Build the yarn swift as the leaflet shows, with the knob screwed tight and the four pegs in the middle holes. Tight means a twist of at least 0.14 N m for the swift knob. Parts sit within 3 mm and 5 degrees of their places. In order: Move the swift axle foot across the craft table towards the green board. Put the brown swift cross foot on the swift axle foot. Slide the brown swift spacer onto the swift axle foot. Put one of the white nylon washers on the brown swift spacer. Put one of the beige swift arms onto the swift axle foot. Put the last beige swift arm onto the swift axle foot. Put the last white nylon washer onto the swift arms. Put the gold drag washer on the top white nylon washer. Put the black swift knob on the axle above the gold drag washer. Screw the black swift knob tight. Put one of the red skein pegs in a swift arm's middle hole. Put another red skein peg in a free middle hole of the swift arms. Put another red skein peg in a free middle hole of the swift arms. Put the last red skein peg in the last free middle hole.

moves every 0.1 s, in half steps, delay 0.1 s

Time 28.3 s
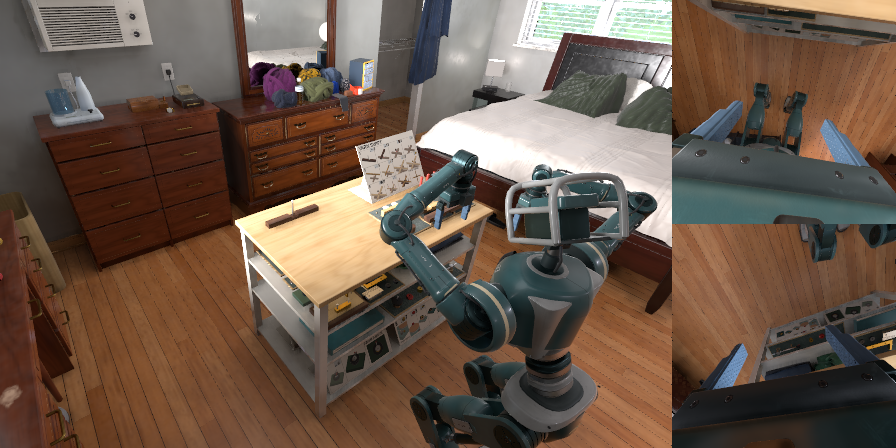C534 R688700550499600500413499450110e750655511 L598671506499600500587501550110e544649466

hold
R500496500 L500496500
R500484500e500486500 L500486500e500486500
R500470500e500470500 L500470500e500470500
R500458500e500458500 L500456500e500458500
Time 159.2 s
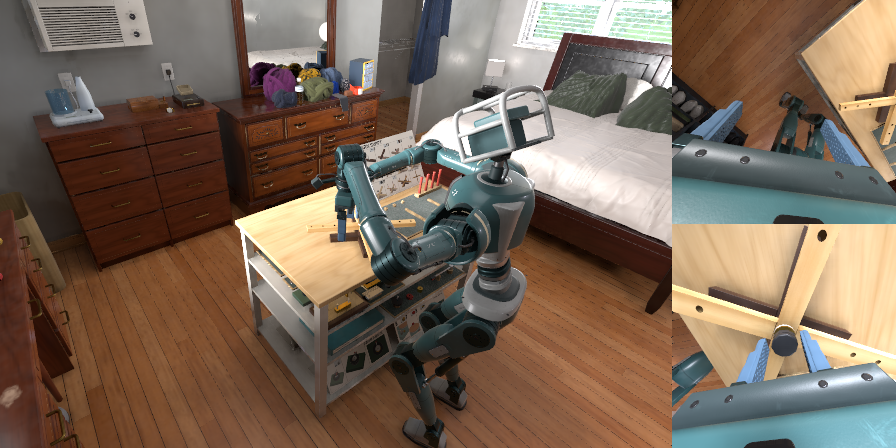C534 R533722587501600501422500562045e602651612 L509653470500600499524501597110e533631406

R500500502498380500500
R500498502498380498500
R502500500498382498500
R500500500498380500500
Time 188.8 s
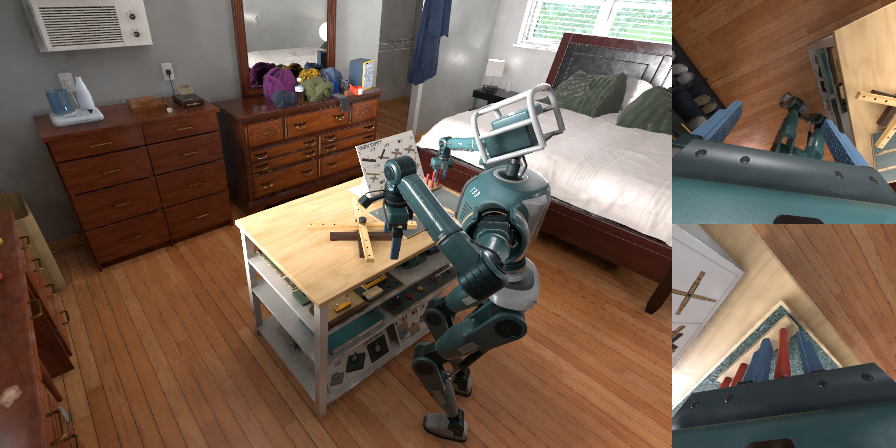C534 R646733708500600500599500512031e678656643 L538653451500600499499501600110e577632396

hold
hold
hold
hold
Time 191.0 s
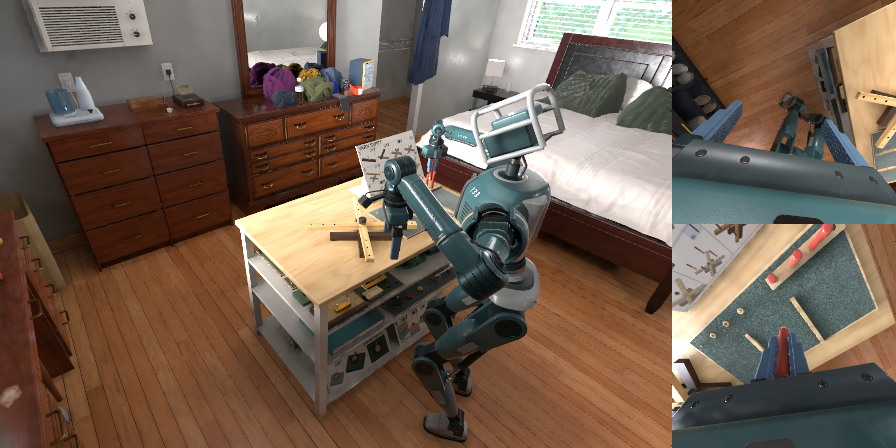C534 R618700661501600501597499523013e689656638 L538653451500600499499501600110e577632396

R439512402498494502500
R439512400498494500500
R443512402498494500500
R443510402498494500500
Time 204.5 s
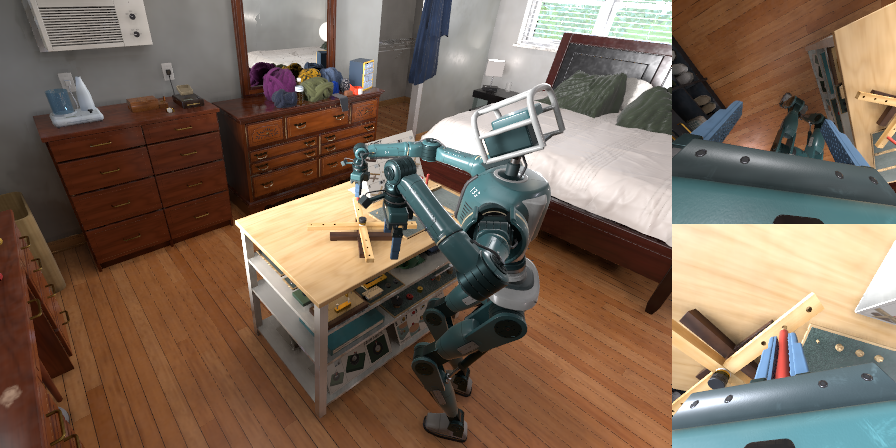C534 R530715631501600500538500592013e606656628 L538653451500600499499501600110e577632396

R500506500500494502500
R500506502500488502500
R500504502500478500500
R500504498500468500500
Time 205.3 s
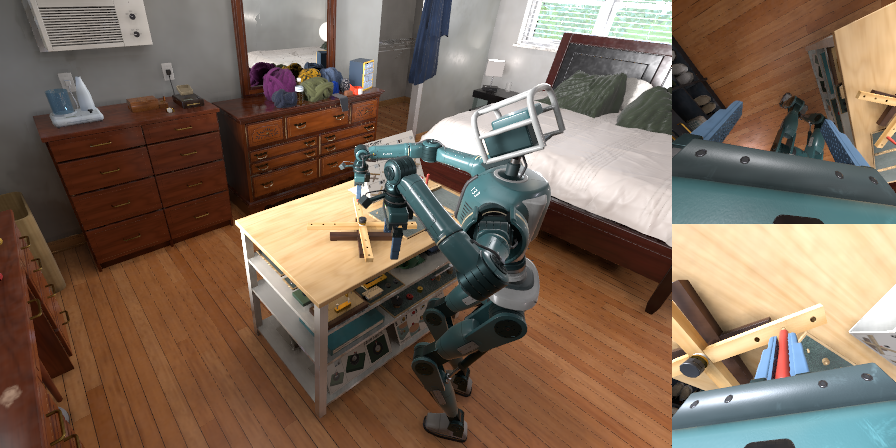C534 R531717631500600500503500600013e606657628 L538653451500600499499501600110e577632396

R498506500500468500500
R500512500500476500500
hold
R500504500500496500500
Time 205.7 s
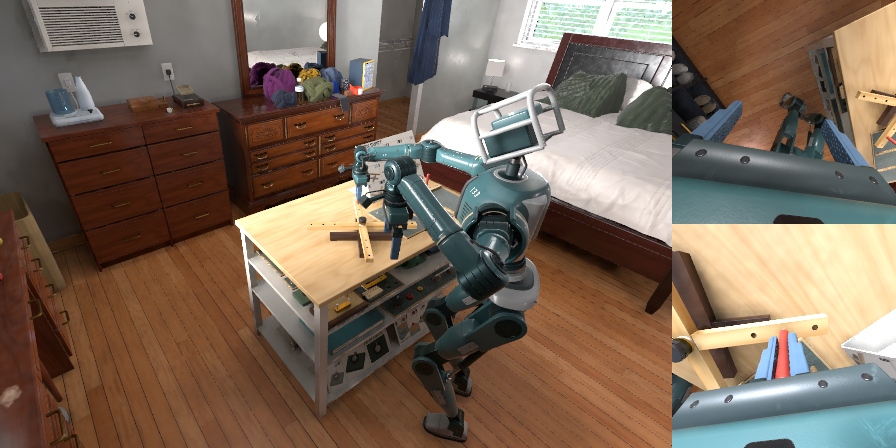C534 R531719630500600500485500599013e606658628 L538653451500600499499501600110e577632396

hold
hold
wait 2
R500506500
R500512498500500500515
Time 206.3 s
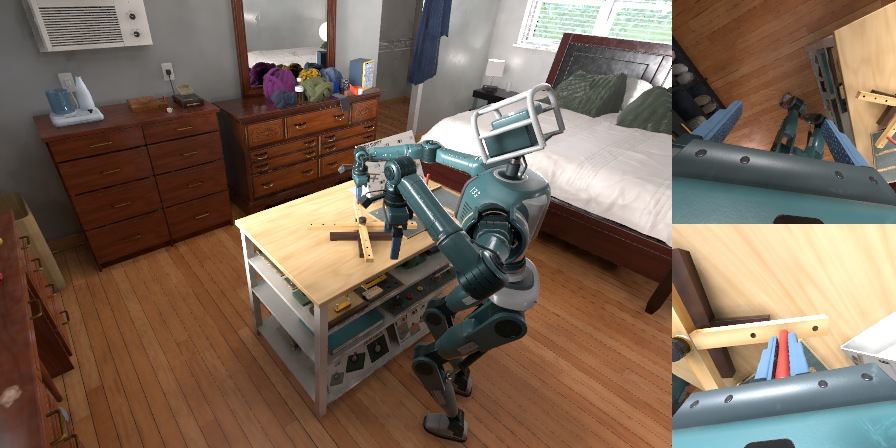C534 R530719630500600500485500599013e606658628 L538653451500600499499501600110e577632396

R500512498500500500514
R500504500
hold
R500492502
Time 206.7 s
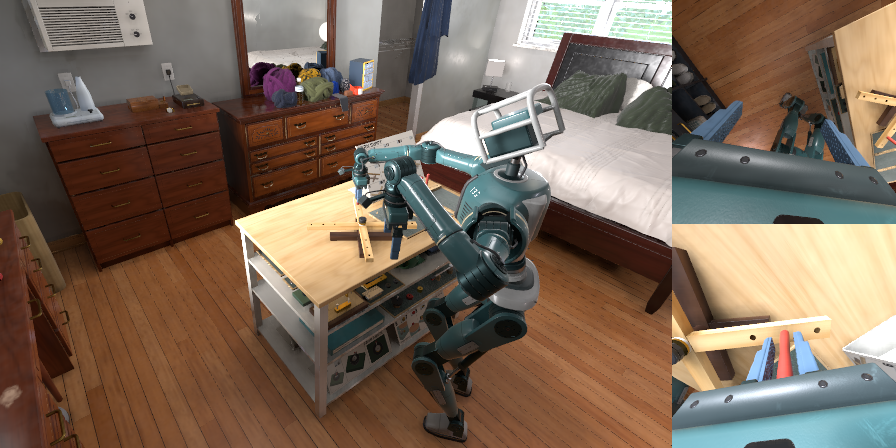C534 R530721630500600500485500599027e606659628 L538653451500600499499501600110e577632396

R500458504
R502420506
R504398506
R513400509500500500507
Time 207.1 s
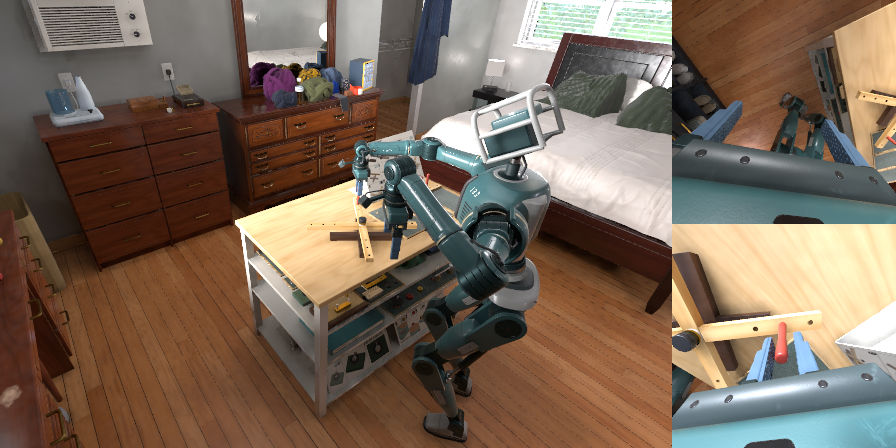C534 R531707631499600500485500599027e607653629 L538653451500600499499501600110e577632396

R542436527
R575476547
R596504558e594496556
R598512559500502498500
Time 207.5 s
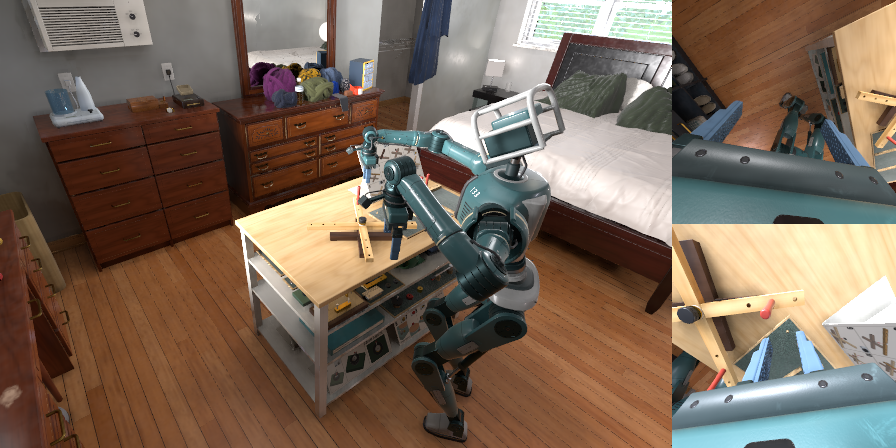C534 R544699640499600501485499599034e620649637 L538653452500600499499501600110e577631396

R598514561
R599514563
R597512565
R595510564
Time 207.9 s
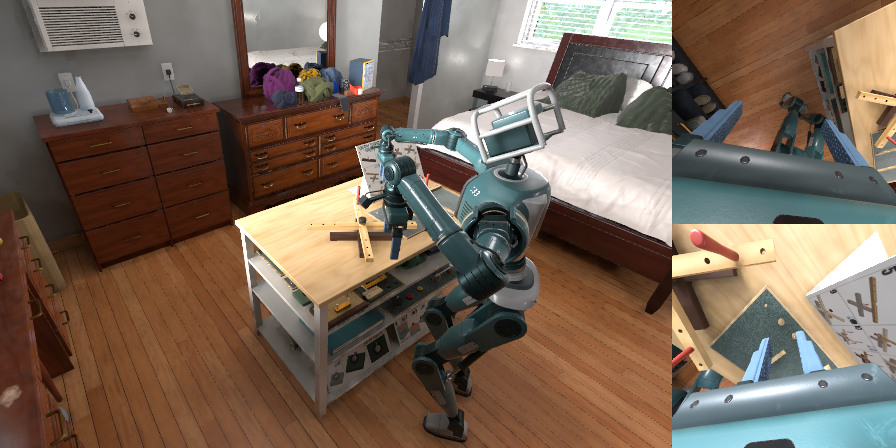C534 R565701653500600501486499599034e640650644 L538653451500600499499501600110e577631396

R595506564
R597504565500502500500
R601504563
R602508561
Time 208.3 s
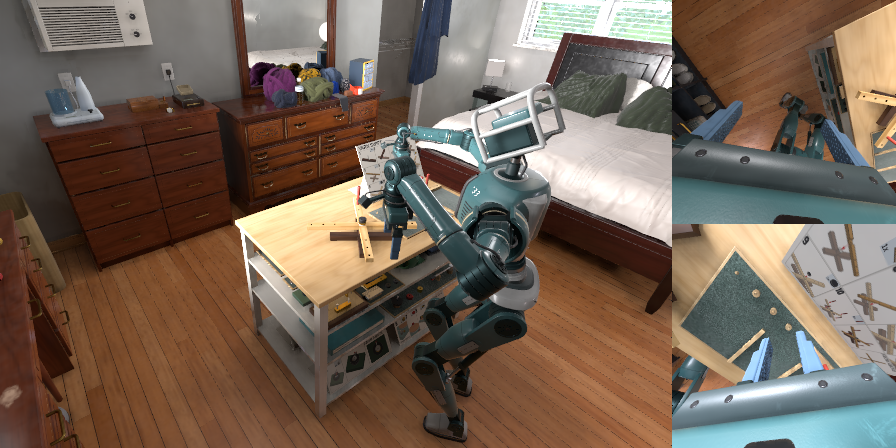C534 R586703666499600501486499599034e658652646 L538653451500600499499501600110e577631396

R602510561
R601510563
R598510561
R596510560500502500500
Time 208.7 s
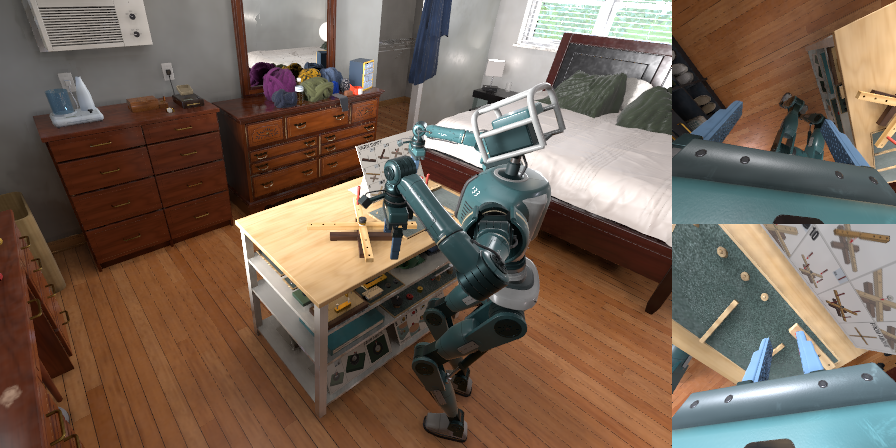C534 R607705679500600501486499599034e674653644 L538653451500600499499501600110e577631396

R594512558
R588520554
R563534542
R538544527
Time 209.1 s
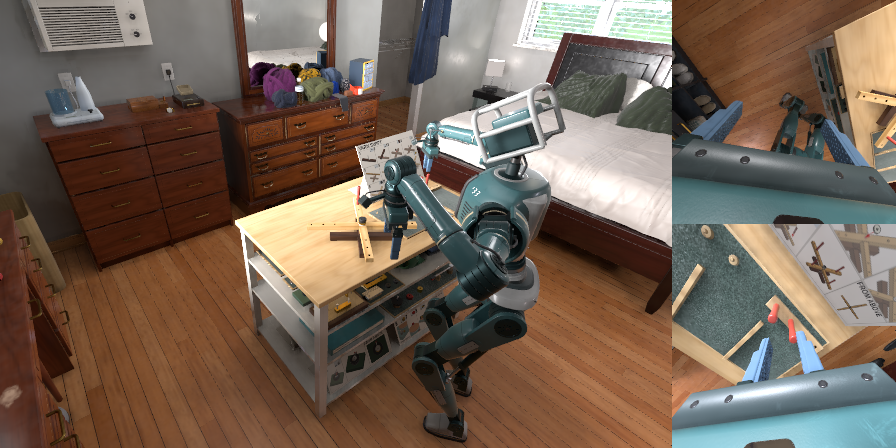C534 R623708690499600500487499599034e681653642 L538653451500600499499501600110e577631396

R517532513
hold
hold
hold
hold
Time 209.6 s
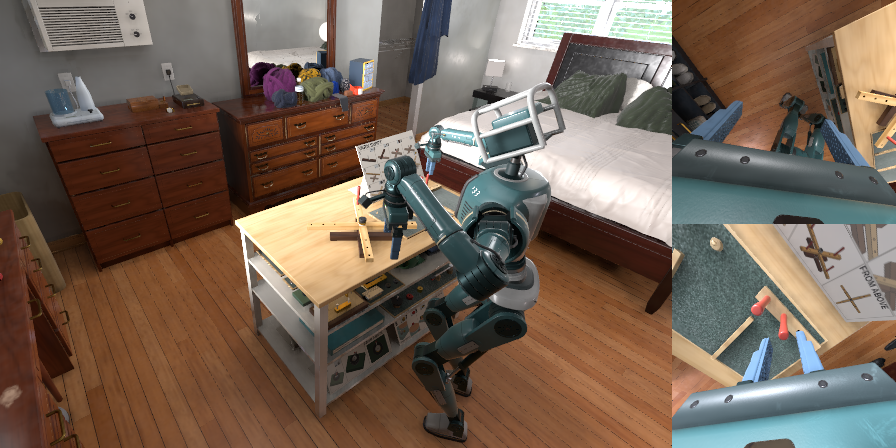C534 R627713692500600501487499599034e682653641 L538653451500600499499501600110e577631396

hold
hold
R498500498
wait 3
R500530502
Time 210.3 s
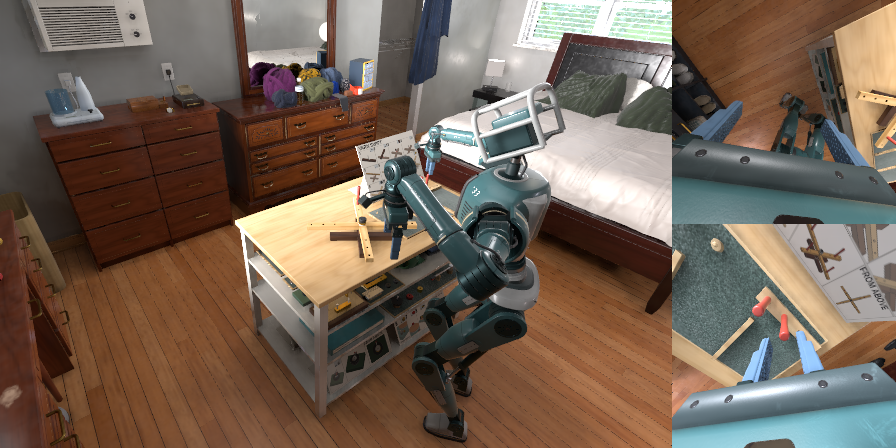C534 R626713692499600501487499599034e682653641 L538653451500600499499501600110e577631396

R498558502
R498572502
R500568500
R500558500
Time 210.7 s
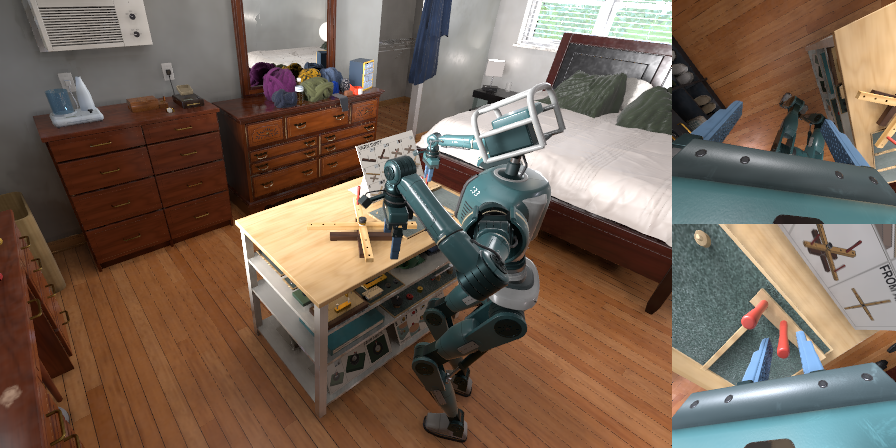C534 R626726692500600500487500599034e680654642 L538653451500600499499501600110e577631396

R498548500
R500530498
R500512498
R500502498
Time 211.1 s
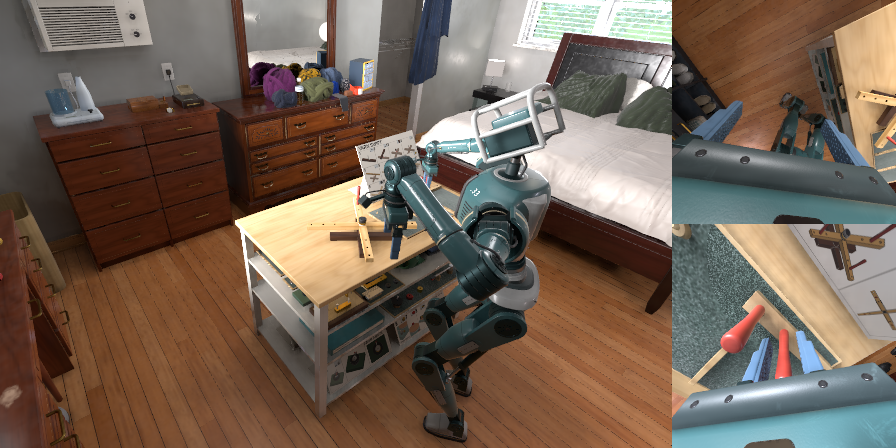C534 R626733692500600500487499599034e678655642 L538653451500600499499501600110e577631396

hold
R500500500500500500466
hold
hold
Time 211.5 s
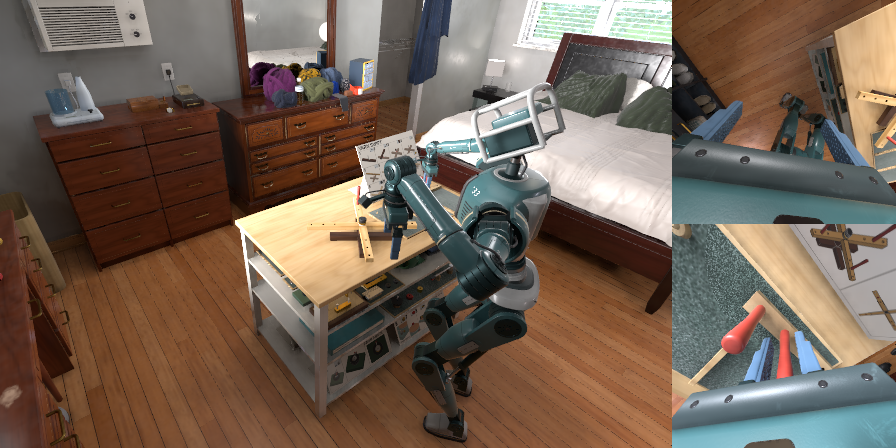C534 R626734692500600501487499599022e678655642 L538653451500600499499501600110e577631396

hold
hold
hold
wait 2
R500460502
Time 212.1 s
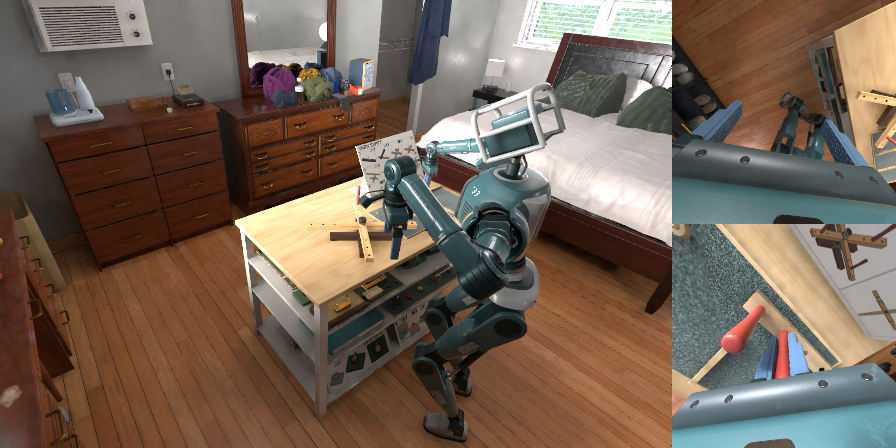C534 R626733692500600501487499599013e678655642 L538653451500600499499501600110e577631396

R498418502
R502392502
R502386498
R497388486
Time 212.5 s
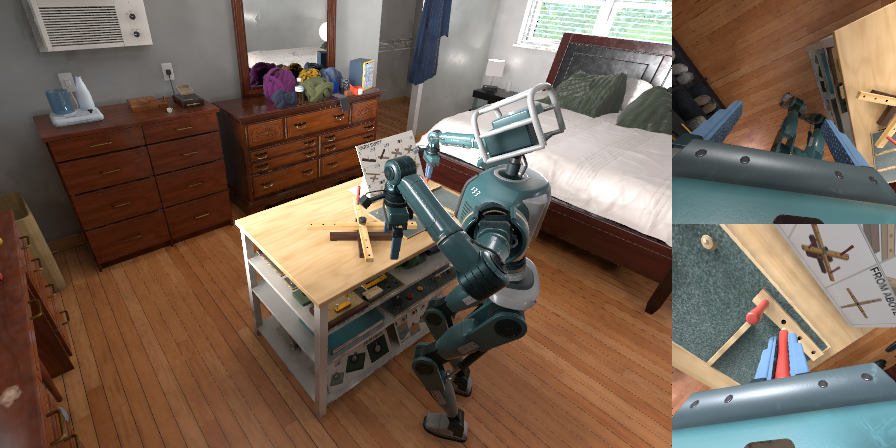C534 R626713692499600501487499599013e682653641 L538653451500600499499501600110e577631396

R488398471
R470424448
R455452429
R446480414
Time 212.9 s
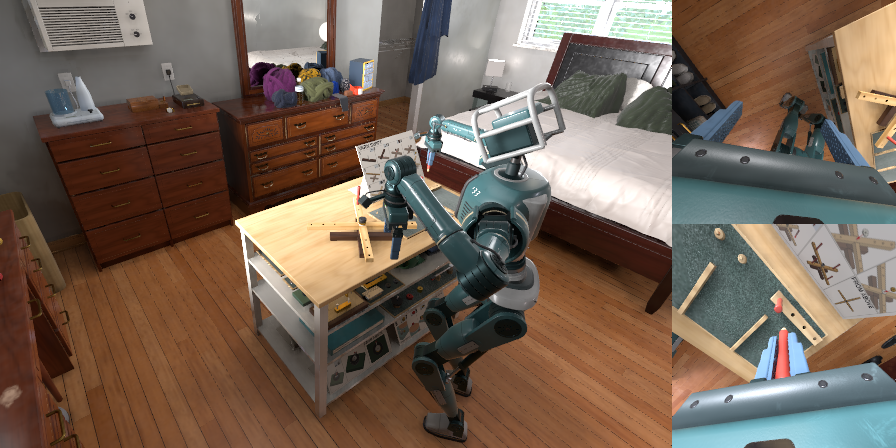C534 R621696682499600501487499599013e683652641 L538653451500600499499501600110e577631396

R443498404
R439506400
R437506400
R437504402
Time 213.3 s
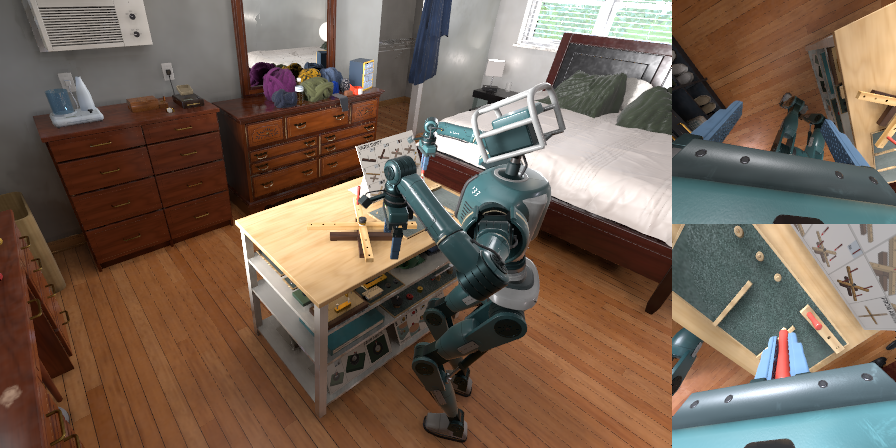C534 R608696662500600501487499599013e680652642 L538653451500600499499501600110e577631396

R441504406
R441504404
R437502402e441496514 Le500500500
R437502402
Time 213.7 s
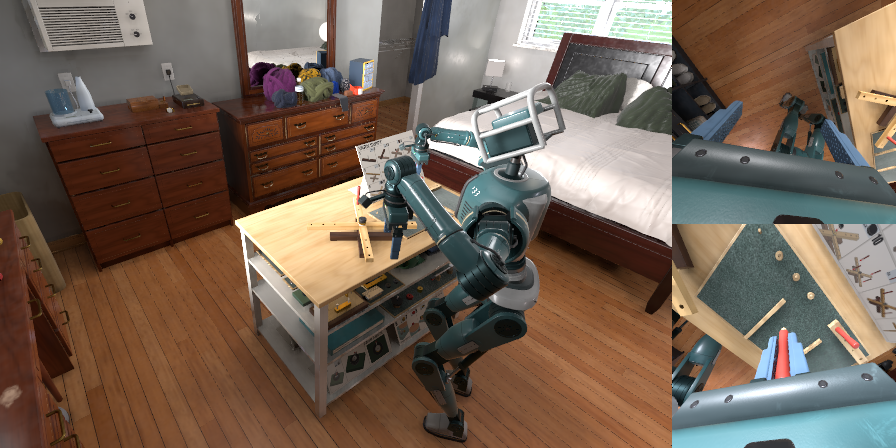C534 R595697641500600501487499599013e670653644 L538653451500600499499501600110e577631396

R439502404
R441506404
R443506404
R443504402
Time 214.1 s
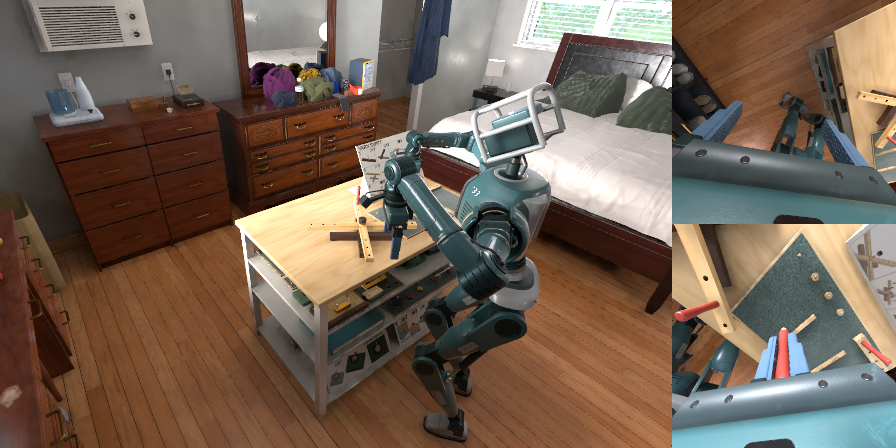C534 R583698621500600501487499599013e654653646 L538653451500600499499501600110e577631396

R441502402e405496491 Le500500500
R437502404
R436504408
R439508406
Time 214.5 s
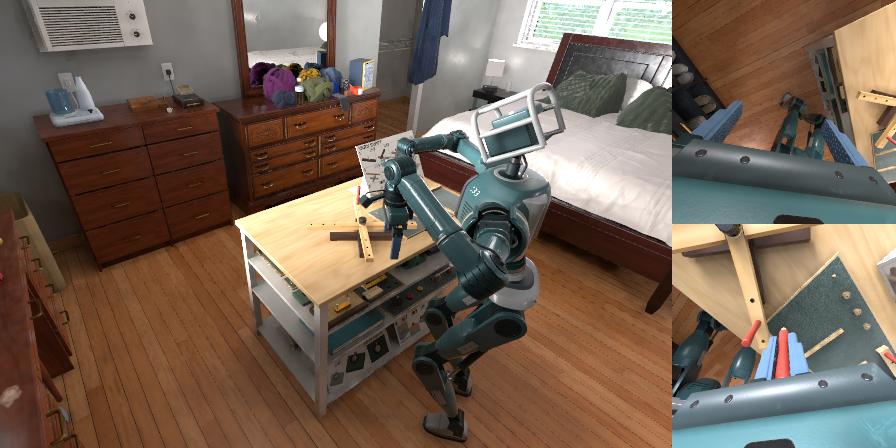C534 R570699601500600501487499599013e633652642 L538653451500600499499501600110e577631396

R441508404
R441504404
R439502404e408496444
R441506404e412494438
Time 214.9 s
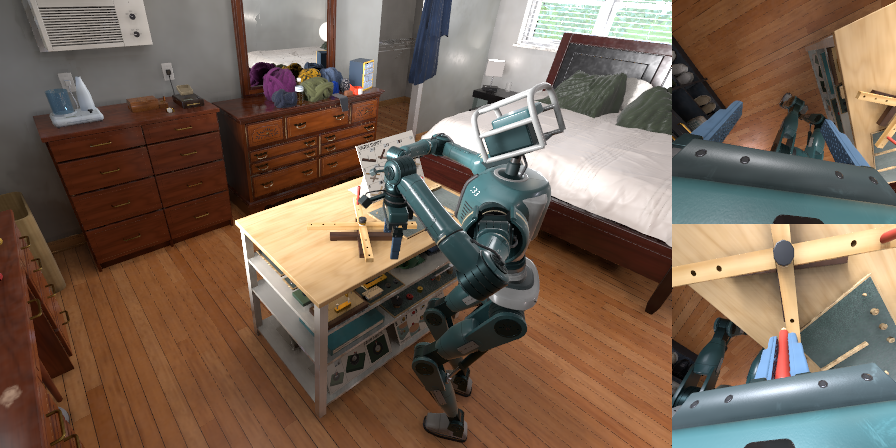C534 R557700580500600501487499599013e612653632 L538653451500600499499501600110e577631396

R441508404
R441508404
R439508404
R446510410
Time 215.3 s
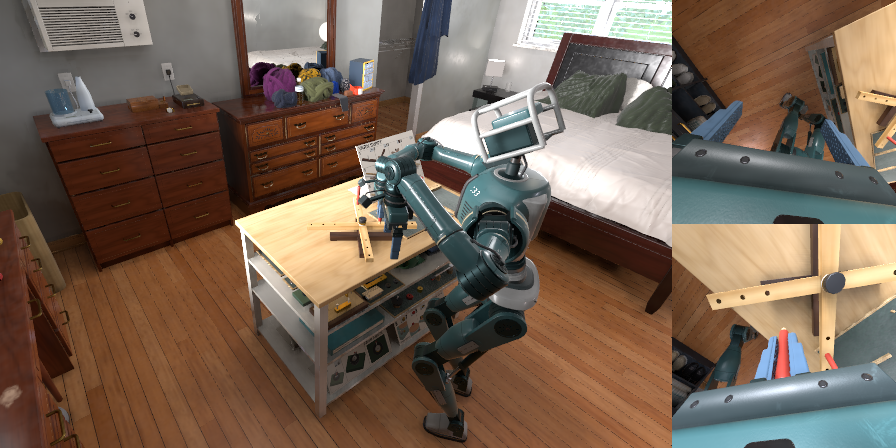C534 R545701560500600501487499599013e595652616 L538653451500600499499501600110e577631396

R454514419
R464526440
R471540462
R483552481
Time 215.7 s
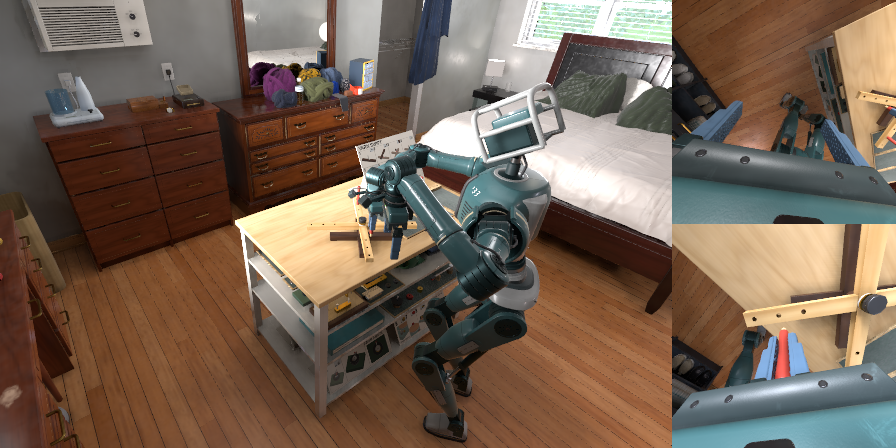C534 R537707546500600501487499599013e586655603 L538653451500600499499501600110e577631396

R491552491
R496534498
hold
hold
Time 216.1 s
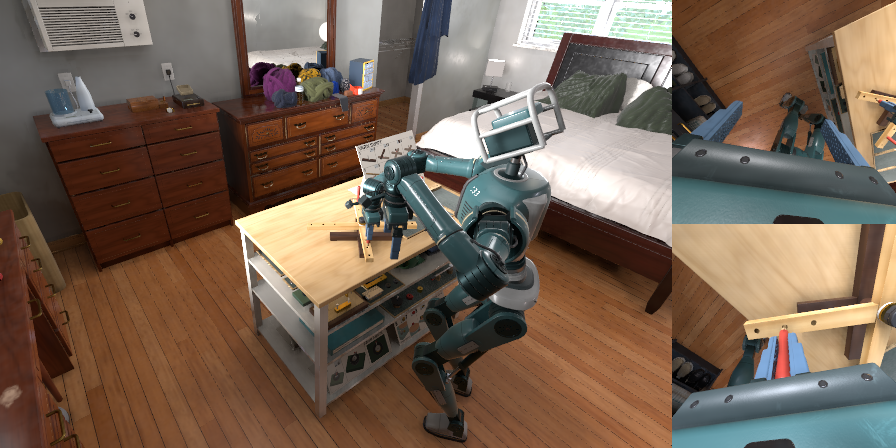C534 R535714545500600501487499599013e586659602 L538653451500600499499501600110e577631396

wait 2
R500506502
R500512502500502500500
R500512502500506500500
R500508500500512500500
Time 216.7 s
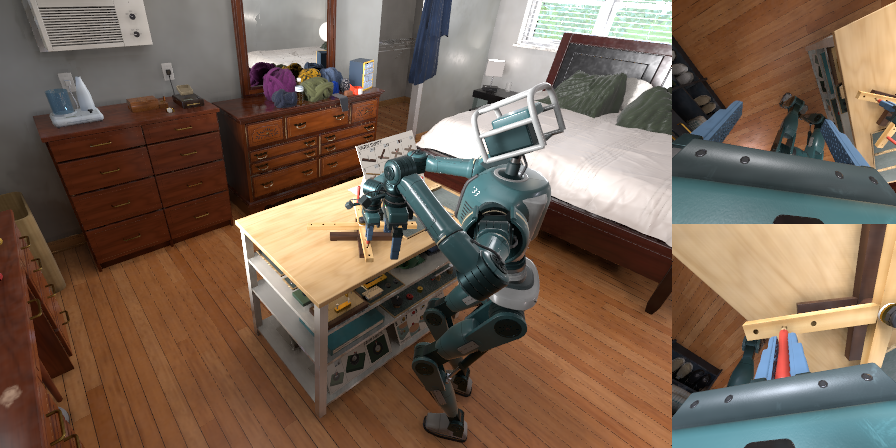C534 R535716545500600501488499599013e586659602 L538653451500600499499501600110e577631396

R502506500500522500500
R502506500500532500500
R500504502500538500500
R498502500500538498500
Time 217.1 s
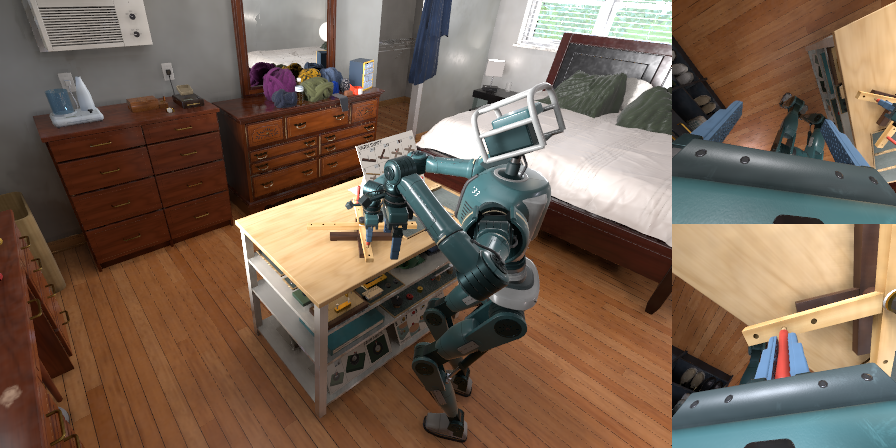C534 R536717546500600501506499600013e586660602 L538653451500600499499501600110e577631396

R498502500500538498500
R502504498500538500500
R502508498500532502500
R500510500500522500500
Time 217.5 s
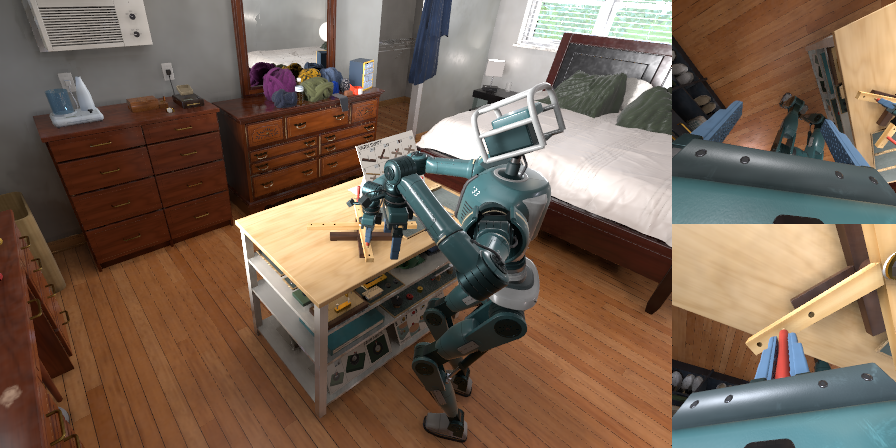C534 R535718546500600501534499594013e586661602 L538653451500600499499501600110e577631396

R500508500500512500500
R500504500
hold
hold
